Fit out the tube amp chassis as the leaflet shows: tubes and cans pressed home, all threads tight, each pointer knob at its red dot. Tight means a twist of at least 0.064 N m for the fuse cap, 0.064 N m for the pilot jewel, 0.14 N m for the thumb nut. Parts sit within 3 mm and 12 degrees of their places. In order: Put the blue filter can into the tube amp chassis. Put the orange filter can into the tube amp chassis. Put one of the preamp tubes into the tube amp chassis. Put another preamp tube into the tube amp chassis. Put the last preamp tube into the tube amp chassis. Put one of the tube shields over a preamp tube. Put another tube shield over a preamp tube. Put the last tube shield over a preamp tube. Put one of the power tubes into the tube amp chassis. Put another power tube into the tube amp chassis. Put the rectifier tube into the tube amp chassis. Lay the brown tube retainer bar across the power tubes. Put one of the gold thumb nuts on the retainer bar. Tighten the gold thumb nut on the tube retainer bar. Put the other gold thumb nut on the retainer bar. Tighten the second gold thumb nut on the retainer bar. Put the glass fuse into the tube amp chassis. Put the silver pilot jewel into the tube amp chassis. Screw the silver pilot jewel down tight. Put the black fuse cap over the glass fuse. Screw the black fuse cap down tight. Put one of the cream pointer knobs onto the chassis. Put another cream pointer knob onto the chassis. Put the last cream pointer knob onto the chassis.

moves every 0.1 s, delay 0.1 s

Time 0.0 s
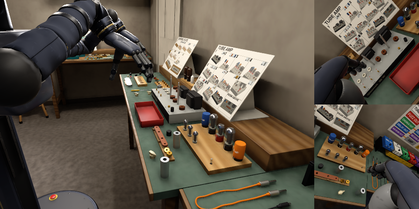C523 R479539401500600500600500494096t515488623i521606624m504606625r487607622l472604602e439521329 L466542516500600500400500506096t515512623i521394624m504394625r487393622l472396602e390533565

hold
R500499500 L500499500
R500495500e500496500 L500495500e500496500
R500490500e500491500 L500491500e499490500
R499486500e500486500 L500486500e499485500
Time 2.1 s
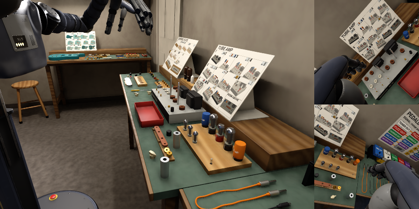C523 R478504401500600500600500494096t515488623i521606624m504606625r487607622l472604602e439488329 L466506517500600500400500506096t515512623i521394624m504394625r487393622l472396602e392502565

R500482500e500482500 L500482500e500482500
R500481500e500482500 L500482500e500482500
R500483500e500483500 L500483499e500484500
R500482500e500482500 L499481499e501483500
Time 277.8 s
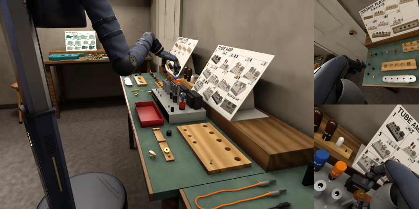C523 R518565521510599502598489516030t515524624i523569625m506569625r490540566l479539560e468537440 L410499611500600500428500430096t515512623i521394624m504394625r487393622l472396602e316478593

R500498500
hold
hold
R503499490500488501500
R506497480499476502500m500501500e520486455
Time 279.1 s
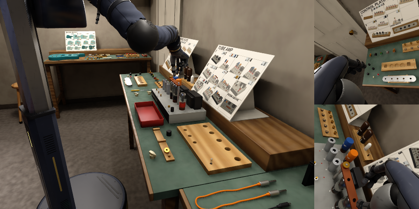C523 R524560500501600500548500588031t515524624i523570625m506570625r490540566l479539560e490508402 L410499611500600500428500430096t515512623i521394624m504394625r487393622l472396602e316478593

R500500499
hold
hold
B500500494
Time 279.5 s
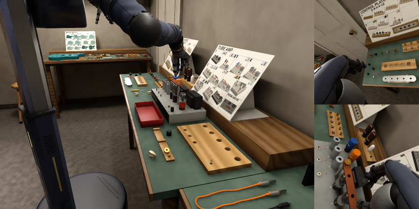C523 R525559499501600500543500590031t515524624i523570625m506570625r490540566l479539560e491505401 L410499611500600500428500430096t515512623i521394624m504394625r487393622l472396602e316478593

B500500483
B500500469
R501500498 L502500499 B500500457
B500500447
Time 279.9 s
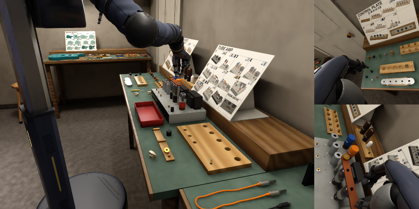C523 R525559493501600500547500588031t515524624i523570625m506570625r490540566l479539560e487505396 L416499610500600500425500434096t515512623i521394624m504394625r487393622l472396602e321478596

B500500439
B500500432
R500500499 L500499499 B500500426
B499500423
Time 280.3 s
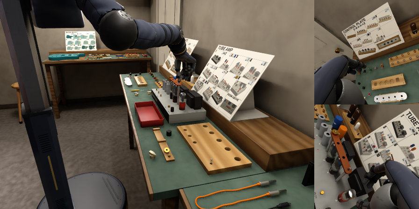C523 R527559468500600500562500578031t515524624i523570625m506570625r490540566l479539560e472505379 L440499602500600500415500448096t515512623i521394624m504394625r487393622l472396602e345479605

L501500499 B499500422
B500500422
B500500425
B499500431
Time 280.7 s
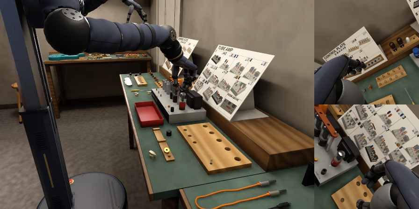C523 R522559435500600500579500562031t515524624i523570625m506570625r490540566l479539560e449505361 L469499586500600500405500469096t515512623i521394624m504394625r487393622l472396602e377479611

B499499438
L498499501 B500499446
B500499457
R500500501 B499499469
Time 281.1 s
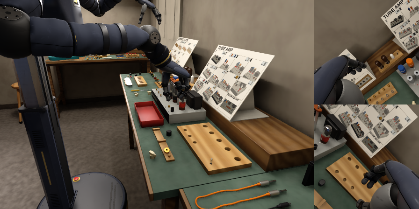C523 R513559409500600500589500546031t515524624i523570625m506570625r490540566l479539560e427505351 L489499568500600500401500487096t515512623i521394624m504394625r487393622l472396602e404479610

B499499481
R500499502 L499500502
R500499502 L498500502
hold
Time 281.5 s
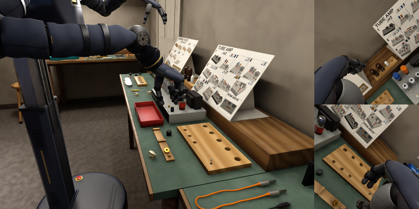C523 R508559401501600500592499540031t515524624i523570625m506570625r490540566l479539560e419505349 L495499561500600500400500494096t515512623i521394624m504394625r487393622l472396602e412479609

hold
hold
B500500500
R500502500 L500502500
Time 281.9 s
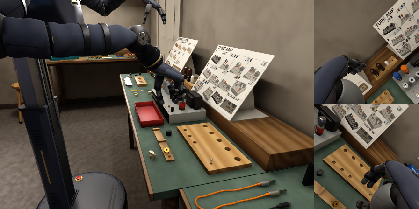C523 R509559402500600500592500540031t515524624i523570625m506570625r490540566l479539560e419505349 L494499562500600500400500494096t515512623i521394624m504394625r487393622l472396602e411478609

R500507500e500507500 L500507500e500507500
R500514500e500514500 L500514500e501515500
R500520500e500520500 L500520500e500520500
R500525500e499522501 L500525500e498521500
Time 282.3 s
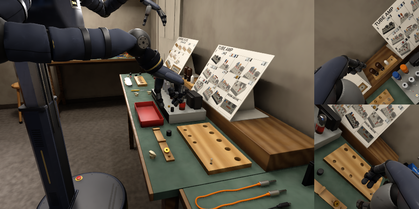C523 R509562402501600500592500540031t515524624i523570625m506570625r490540566l479539560e419508349 L494502562500600500400500494096t515512623i521394624m504394625r487393622l472396602e411481609

R500525500e499522501 L500525500e498520500
R500522500e500521500 L500521500e499519500
R500519500e500521500 L500519500e500520500
R500519500e500520500 L500520500e500521500
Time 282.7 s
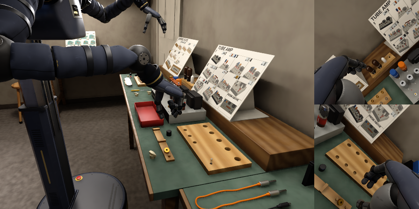C523 R509573402500600500592500540031t515524624i523570625m506570625r490540566l479539560e419518350 L494513562500600500400500494096t515512623i521394624m504394625r487393622l472396602e411490609

R500519500e500519499 L500519500e500520500
R500521500e500520500 L500520500e500520500
R500519500e500520500 L500519500e500520500
R499519500e500520500 L500520500e500520500
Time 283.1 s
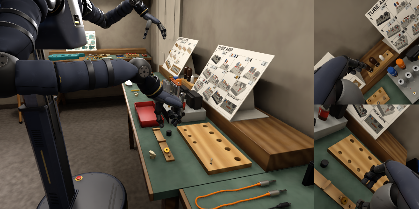C523 R509581402500600500592500540031t515524624i523570625m506570625r490540566l479539560e419526350 L494521562500600500400500493096t515512623i521394624m504394625r487393622l472396602e411499609

R499519500e500520499 L499520500e500521500
R500521500e500521500 L499521500e500522500
R500520500e500521500 L500520500e501521500
R500516500e501519499 L500515500e503521500
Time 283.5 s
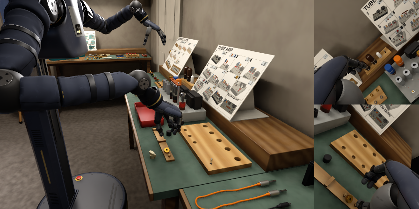C523 R509590402500600500592500540031t515524624i523570625m506570625r490540566l479539560e419535350 L494530562500600500400500493096t515512623i521394624m504394625r487393622l472396602e411508609

R500509500e501512498 L500508500e503515500
hold
hold
hold
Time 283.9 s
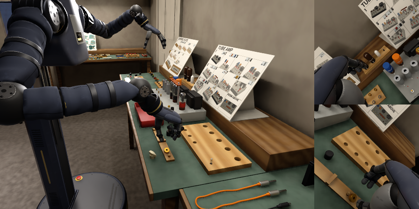C523 R509594402500600500592500540031t515524624i523570625m506570625r490540566l479539560e419541349 L494534562500600500400500494096t515512623i521394624m504394625r487393622l472396602e411514609

hold
hold
R500507499
R499514498
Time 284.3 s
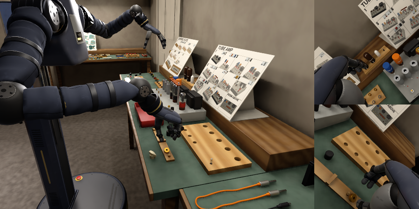C523 R509594402501600500592500540031t515524624i523570625m506570625r490540566l479539560e419540349 L494534562500600500400500494096t515512623i521394624m504394625r487393622l472396602e411514609

R499516498
R499514499
hold
R500503500
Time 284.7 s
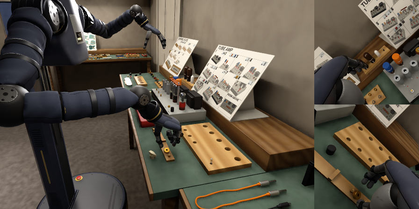C523 R508601401500600500592500540031t515524624i523570625m506570625r490540566l479539560e418542350 L494534562500600500400500494096t515512623i521394624m504394625r487393622l472396602e411514609

hold
hold
R500501498506500501500
R500502496512500503500
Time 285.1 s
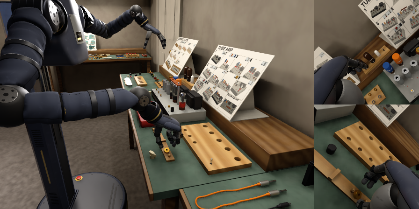C523 R508601402500600501591499540031t515524624i523570625m506570625r490540566l479539560e418543350 L494534562500600500400500494096t515512623i521394624m504394625r487393622l472396602e411514609

R500502494515500503500
R501502495515500503500
R501503495515500503500
R501503495515500503500
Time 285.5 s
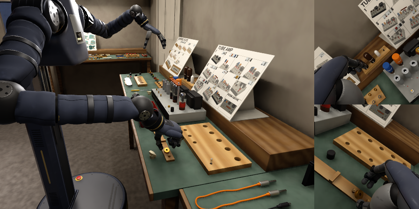C523 R508602400495597522592495540031t515524624i523570625m506570625r490540566l479539560e417540348 L494534562500600500400500494096t515512623i521394624m504394625r487393622l472396602e411514609

R501503495514500503500
R500503496514500503500
R500505499
R499508503503500500500
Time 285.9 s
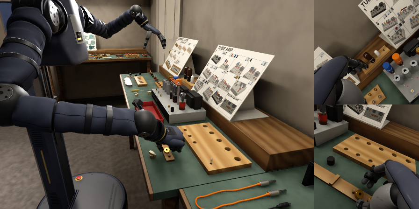C523 R508603399491591541592491538031t515524624i523570625m506570625r490540566l479539560e417542350 L494534562500600500400500494096t515512623i521394624m504394625r487393622l472396602e411514609

R499508504
R499507504
R499505502
R500503501
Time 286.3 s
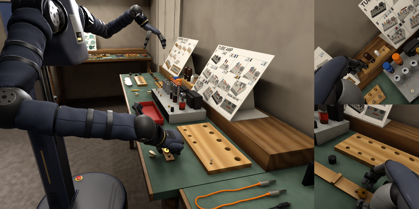C523 R508606401492590542592491538031t515524624i523570625m506570625r490540566l479539560e417544351 L494534562500600500400500494096t515512623i521394624m504394625r487393622l472396602e411514609

hold
hold
Rt500503500i500497500m500496500
Rt500504500m500495500
Ri500497500m500495500
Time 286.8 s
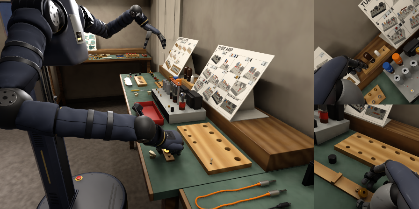C523 R508607401492590542592491538030t515525624i523570625m506569625r490540566l479539560e417545352 L494534562500600500400500494096t515512623i521394624m504394625r487393622l472396602e411514609

Rt500504501i500497501m500495500
Ri500497501m500495500
Rt500504500i500496500m500495500
R499501500t500506500i500494500m500500499
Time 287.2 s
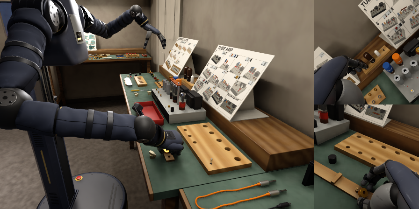C523 R508607401492590542592491538020t515529625i523566626m506563626r490540566l479539560e417545352 L494534562500600500400500494096t515512623i521394624m504394625r487393622l472396602e411514609

R499501500t500507499i500494499
Rt500501500i500494500
Rt500504499i500498499m500497500
Rt501508497i499496498m500495499r500501499l500500498
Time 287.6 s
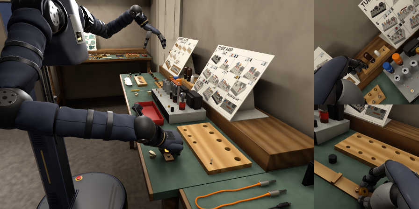C523 R508607401492590542592491538015t515532625i524561626m506563625r490540566l479539560e417545352 L494534562500600500400500494096t515512623i521394624m504394625r487393622l472396602e411514609

Rt501511497m500495499r500500497l501500497
hold
R500499500i499496499m500495498r500500497l501501497
R500495500r500500497
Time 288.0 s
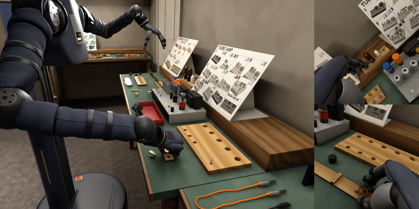C523 R508607401492590542592490538014t515532625i523561625m506562625r490540563l479539557e417545352 L494534562500600500400500494096t515512623i521394624m504394625r487393622l472396602e411514609

R500489500l500500498
R500485500t501510497i500494499r500500497l500500498
R500484500t501508498i500495499m500496499l500500498
R499489501t501507498m500497499r500501497l500501498
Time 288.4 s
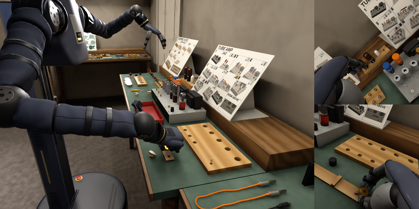C523 R508603401492590542592491538013t515533625i524561625m506561625r490540560l479540554e416543350 L494534562500600500400500494096t515512623i521394624m504394625r487393622l472396602e411514609

hold
R500500500r499501499l500501499
Rr499502499
R501498503
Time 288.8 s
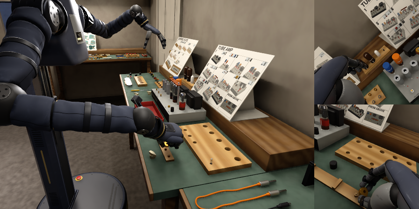C523 R508600401492590542592491538013t515533625i524561626m507562625r490541558l479541552e416541349 L494534562500600500400500494096t515512623i521394624m504394625r487393622l472396602e411514609

R503491519498500500500
R507483536495500499500
R510478547493500499500
R511477551493500499500
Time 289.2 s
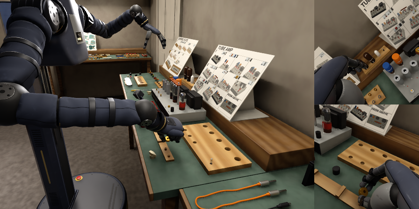C523 R509597408492592539592491539013t515533625i524561626m507562625r490542557l478541552e419541349 L494534562500600500400500494096t515512623i521394624m504394625r487393622l472396602e411514609

R511475552493501498500
R511475551493501498500
R511475551493500498500
R511476551493500499500
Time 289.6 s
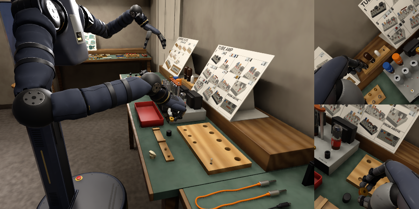C523 R514587430494596529592494539013t515533625i524561626m507561625r490542557l478541552e431547358 L494534562500600500400500494096t515512623i521394624m504394625r487393622l472396602e411514609

R510476552493500499500
R510476552493500498500
R511475552493500498500
R511475551493500499500
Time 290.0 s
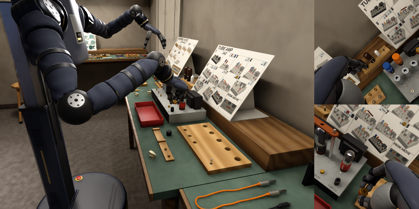C523 R518577452496598519592496540013t515533625i524561626m507561625r490542557l478541552e447553374 L494534562500600500400500494096t515512623i521394624m504394625r487393622l472396602e411514609

R510476551493500499500
R509476551493500498500
R510476551493500498500
R510479548493500499500
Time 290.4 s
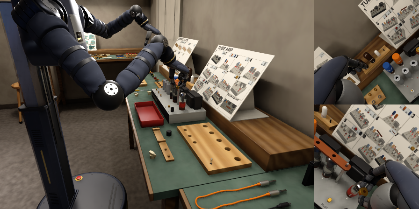C523 R523566473498600508592498540013t515533625i524561626m507561625r490542557l478541552e463551396 L494534562500600500400500494096t515512623i521394624m504394625r487393622l472396602e411514609

R507491536495500499500
R504504521497500499500
R502506508t502508498i498494498
R501502501
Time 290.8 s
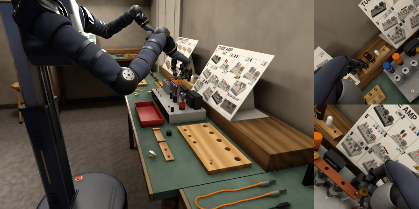C523 R526562489499600500592500540013t515533625i524561626m507561625r490542557l478541552e471546412 L494535562500600500400500494096t515512623i521394624m504394625r487393622l472396602e411514609

hold
hold
R498504500
R497507499
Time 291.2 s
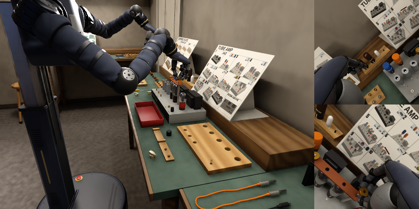C523 R526563489500600500592500540013t516533625i523561626m507561625r490542557l478541552e471546412 L494534562500600500400500494096t515512623i521394624m504394625r487393622l472396602e411514609

R497508499
R499507499
R499507500
R499506501
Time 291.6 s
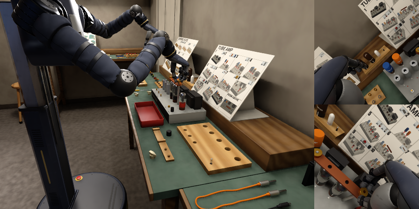C523 R525566489500600501592500540013t516533625i523561626m507561625r490542557l478541552e470548412 L494534562500600500400500494096t515512623i521394624m504394625r487393622l472396602e411514609

R499504500
Rm500498500
R499501500t501509497m500497499
Rt501510497i499493498l500501499
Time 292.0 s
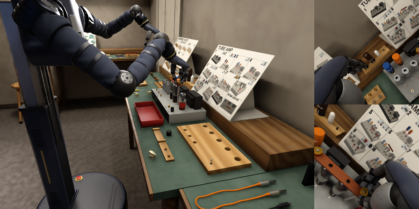C523 R526567489500600501592500540013t515533625i523561626m507561625r490542557l478541552e469548412 L494534562500600500400500494096t515512623i521394624m504394625r487393622l472396602e411514609

Rr500501499
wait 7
R500500500500518500500
R500501500500536500500
R500501500499544500500
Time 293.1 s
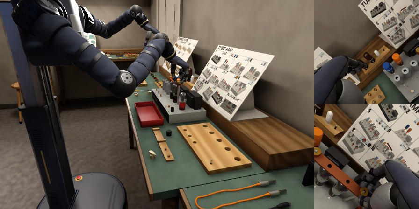C523 R525567489500600501595500531013t515533624i523561626m507561625r490543556l478542551e469549414 L494534562500600500400500494096t515512623i521394624m504394625r487393622l472396602e411514609

R500501500499545501500e501496538
R500501500500545501500e509484532
R500501499499543500500e514476526
R499500499499532500500e513477519
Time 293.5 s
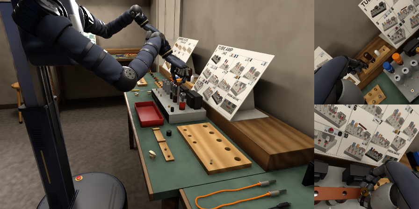C523 R525568489500600501594501467013t514534624i523561626m507562625r490543556l478542551e470547428 L494534562500600500400500494096t515512623i521394624m504394625r487393622l472396602e411514609

R499499502500520500500e522466503
R500500500500515500500e527457494
R500501498500515501500e520463499
R500500498500515501500e513471504
